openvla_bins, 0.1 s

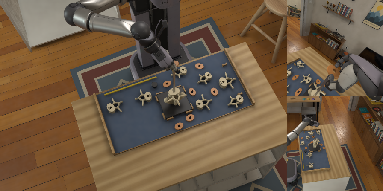R 117 -118 1506, 44 26 86, 42 79 -45, 15, tips 15 20 91, 14 58 92, 5 38 53, -9 37 46. Base. Camera 2475, -7 -43 -90

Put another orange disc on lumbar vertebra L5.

129 129 129 128 128 128 0 128 128 128 128 128 128 128 128 128 128 128 128 128 128 128
